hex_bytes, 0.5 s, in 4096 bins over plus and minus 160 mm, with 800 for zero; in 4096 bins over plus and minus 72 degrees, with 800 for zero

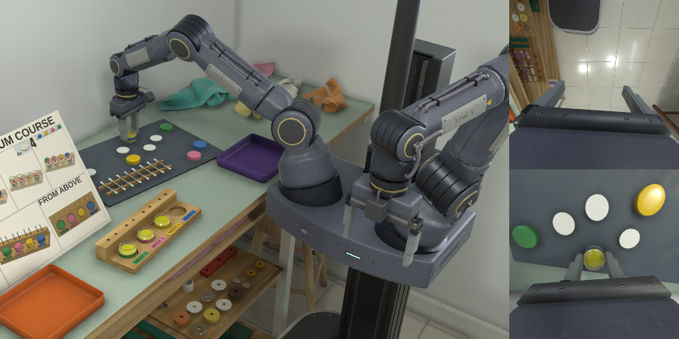R -327 944 1733, 0 100 0, -48 0 -87, 41. L 258 713 933, 0 100 0, 79 0 -61, 110. Base. Camera 977, 3 52 85, 100 -5 0

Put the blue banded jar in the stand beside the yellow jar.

8BF88161D800800800B71800800800800800800000800800800
